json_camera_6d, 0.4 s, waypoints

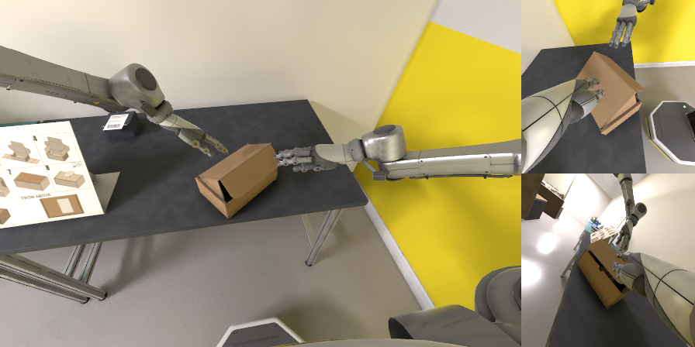R 143 10 641, -38 57 73, -91 -35 -21, 39, tips 31 105 101, 29 155 105, 5 166 110, -19 153 109. L -196 -26 593, -5 92 38, -80 19 -56, 40, tips 30 -104 101, 29 -155 105, 5 -166 110, -19 -156 105. Base. Camera 1453, 0 -67 -75
{"right": {"position": [0.143, 0.010, 0.641], "rotation": [-0.134, 0.748, -0.650, -0.914, -0.347, -0.211], "gripper": 0.039, "thumb": [0.031, 0.105, 0.101], "index": [0.029, 0.155, 0.105], "middle": [0.005, 0.166, 0.110], "ring": [-0.019, 0.153, 0.109]}, "left": {"position": [-0.196, -0.026, 0.593], "rotation": [0.593, 0.334, -0.733, -0.804, 0.192, -0.563], "gripper": 0.040, "thumb": [0.030, -0.104, 0.101], "index": [0.029, -0.155, 0.105], "middle": [0.005, -0.166, 0.110], "ring": [-0.019, -0.156, 0.105]}, "base": [0.000, 0.000, 0.000]}

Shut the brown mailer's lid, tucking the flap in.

{"right": {"position": [0.115, 0.049, 0.641], "rotation": [0.026, 0.746, -0.666, -0.919, -0.243, -0.309], "gripper": 0.039, "thumb": [0.031, 0.105, 0.101], "index": [0.029, 0.155, 0.105], "middle": [0.005, 0.166, 0.110], "ring": [-0.019, 0.157, 0.105]}, "left": {"position": [-0.175, -0.019, 0.607], "rotation": [0.591, 0.321, -0.740, -0.806, 0.191, -0.561], "gripper": 0.040, "thumb": [0.030, -0.104, 0.101], "index": [0.029, -0.155, 0.105], "middle": [0.005, -0.166, 0.110], "ring": [-0.019, -0.157, 0.105]}, "base": [0.000, 0.000, -0.001]}
